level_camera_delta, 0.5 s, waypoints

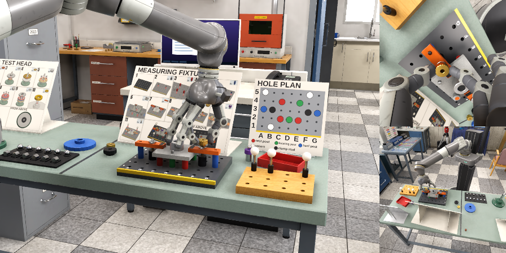R 41 352 1176, -7 100 -4, -87 -8 -49, 25, tips 0 -26 175, 30 95 176, 0 22 178, -30 94 176. Base. Camera 440, 0 26 97, 100 -1 0

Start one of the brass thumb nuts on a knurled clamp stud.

R499502500500425500506t500497500i500500500m500503500 B500500500
